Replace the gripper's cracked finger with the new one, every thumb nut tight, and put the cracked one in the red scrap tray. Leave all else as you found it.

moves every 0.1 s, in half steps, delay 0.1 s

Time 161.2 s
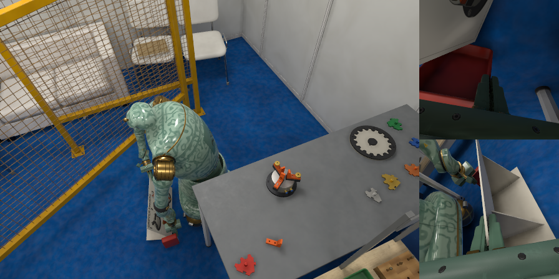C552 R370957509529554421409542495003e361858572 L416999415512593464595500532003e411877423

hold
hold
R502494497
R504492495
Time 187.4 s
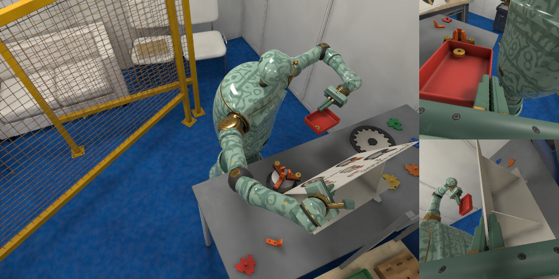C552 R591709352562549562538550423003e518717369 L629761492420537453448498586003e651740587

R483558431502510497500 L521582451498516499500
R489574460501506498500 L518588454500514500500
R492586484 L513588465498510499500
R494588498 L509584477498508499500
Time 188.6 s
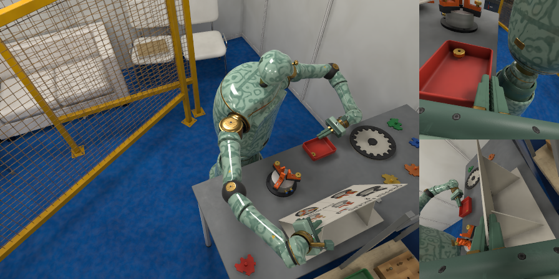C552 R588746339566548558533550420003e512734367 L635800480414537464461499592003e661756564

hold
hold
hold
L500498500
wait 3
R499500502
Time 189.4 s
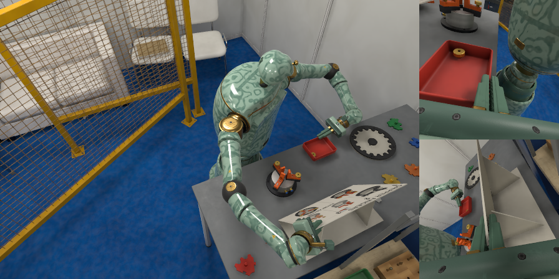C552 R588746339566548558533550420003e512734367 L635800480414537464461499592003e661756563

R498504503
R498506503502502497500
R498506503
R496506502
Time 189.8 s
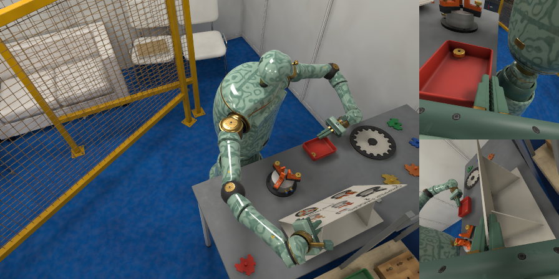C552 R588747339566548557533550420003e511735367 L635800480414537464461499592003e661756563

R496506502502500497500
R498508503
R498508503502502497500
R498508503 L499500502
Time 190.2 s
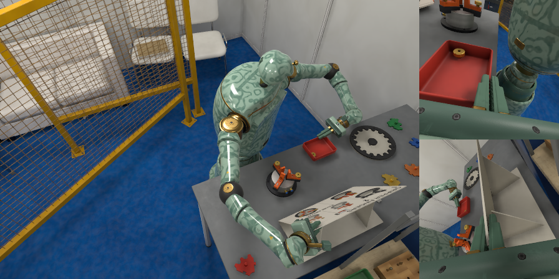C552 R588750340567548557532550420003e510736367 L635800480414537464461499592003e661756563

R496506502 L499504502
R499506502 L499508502
R499508502 L498510499
R499508502 L498510499
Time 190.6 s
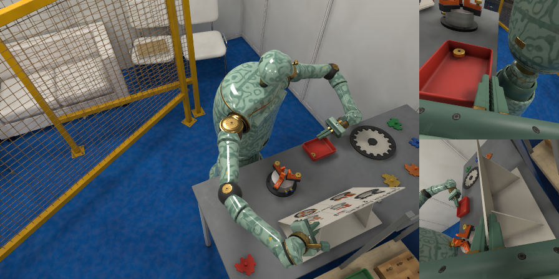C552 R587752340567548556532550420003e508737367 L635801480414537464461499592003e661757563

R497508500 L499510502
R499504502 L500508503
hold
R499498502 L499500502
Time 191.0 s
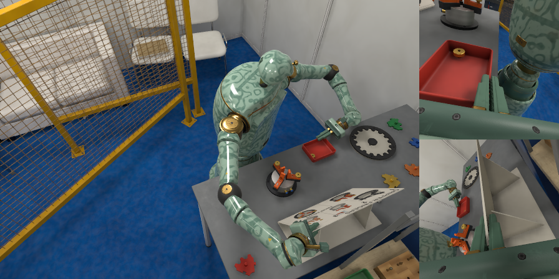C552 R587754340567548557532550420003e508738367 L635803480414537464461499592003e661758563

hold
hold
R499498502500500500523 L499500502502500501527
hold
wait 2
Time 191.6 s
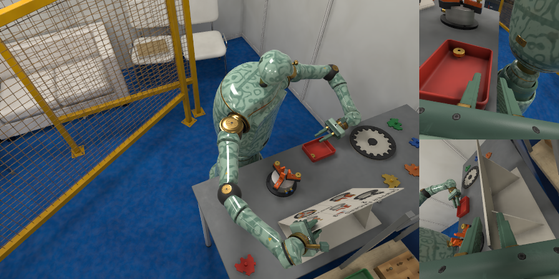C552 R587754340567548556532550419026e508738367 L635803480414537464461498592030e661758563

hold
hold
R492498497 L500488500
R475498490 L500472500
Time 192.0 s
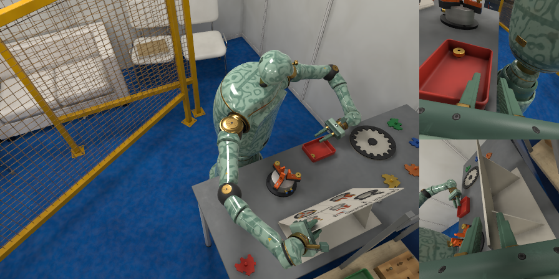C552 R587754340567548557532550420026e508738367 L635803480414537464461498592030e661758563

R459498482 L499456502501500498500
R446496478 L497446500
R440494477 L496450499503498492500
R440496477499502502500 L492464497509496484500
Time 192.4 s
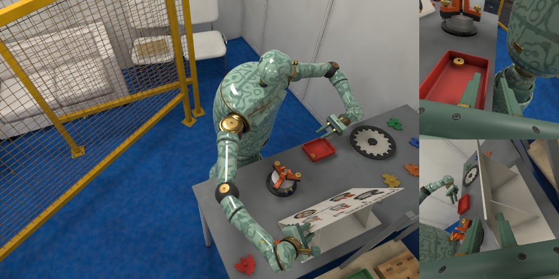C552 R578753336567548556532550420026e506737367 L635794480415538464461498592030e661755564

R444496489501508506516 L488478496516492475500
R447496508502518514500 L486490495521490468500
R450496531505528521500 L484498495520488465500
R456494547508536526500 L484500495520488465500e505466496
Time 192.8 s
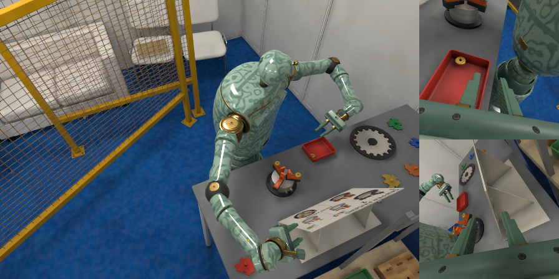C552 R567753335569552551521552418042e496737368 L632791479426557465455495589030e661749567

R463494555509540529500 L486504495523488465500
R466496557509542529500 L488506496523490465500
R468498558509542529500 L488506496523490465500
R469496559509542529500 L487504498521488464500
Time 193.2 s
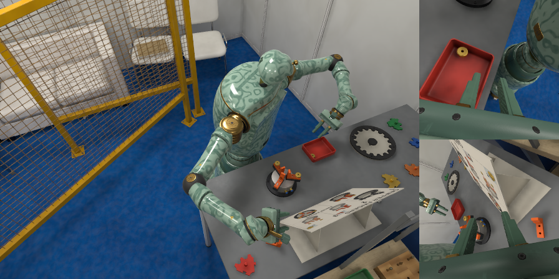C552 R560752346570563534486558420042e475736377 L629792478445579471446493584030e663743565

R477498560508540530500 L485504497521488464500
R484502563508540530500 L487504498523488465500
R495506565509540529500 L488504496523488465500
R503510567509542529500 L487504498523488465500
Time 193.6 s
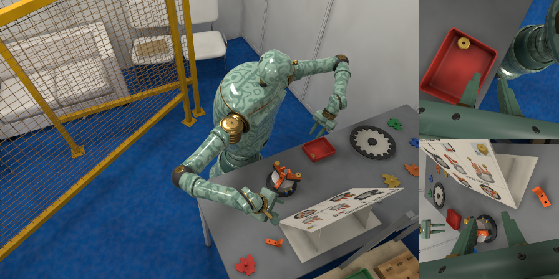C552 R555752358563576517452556432042e463734385 L627793477469593482438495578030e665738556

R513512571508542530500 L487502498520490465500
R522514572508540530500 L488500499521490468500
R533518573509540529500 L490500500516492475500
R542522578509542529500 L493500500511494481500
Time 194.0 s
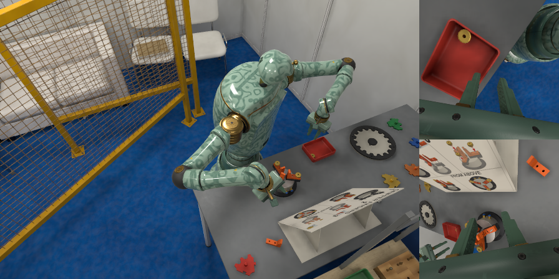C552 R559755373550587505424546454042e464733384 L624793476493600495431498573030e667731540

R551522579509542529500e602502438 L494500501508496489500
R558522579507540527500e623494439
R563524580507538527500 L500500500501500498500
R566526580508536526500
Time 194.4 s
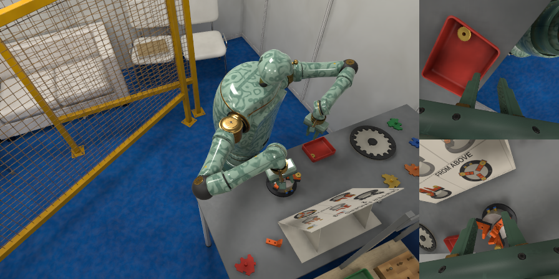C552 R570760389532595498407531481042e484733372 L623794476500600500429500571030e666728532

R567524578507536525500 L500498500
R565524577507536525500
R564524576507536525500
R560522573506532522500
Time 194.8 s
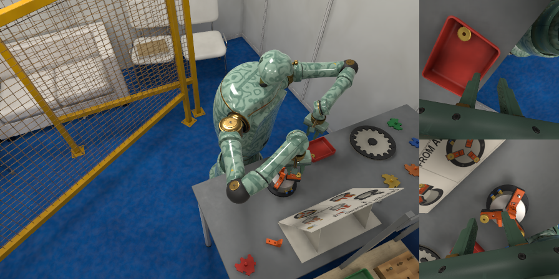C552 R584765405513599498401513508042e516732367 L623794476501600500430500571030e666728532

R550518561505526516500
R536512546503520512500
R521506525503512507500
R509502511
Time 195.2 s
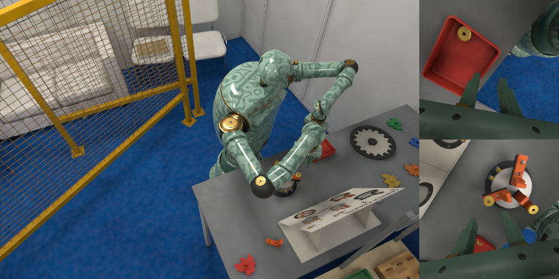C552 R594769417500600499403500526042e539732371 L623794476500600500430500571030e666728532

hold
hold
R498500499500500500500
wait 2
R499498502 L499500502
hold
